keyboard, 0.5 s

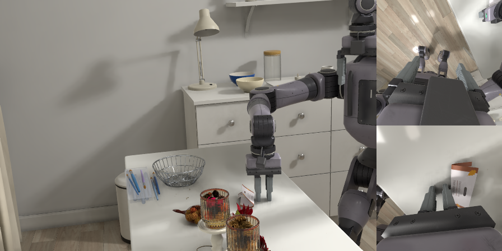R 182 559 1266, -1 100 -1, -100 -1 2, 20. L 458 245 1285, 0 100 0, -81 0 59, 94. Camera 572, -2 26 97, 100 6 0

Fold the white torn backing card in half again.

R> r29 q1
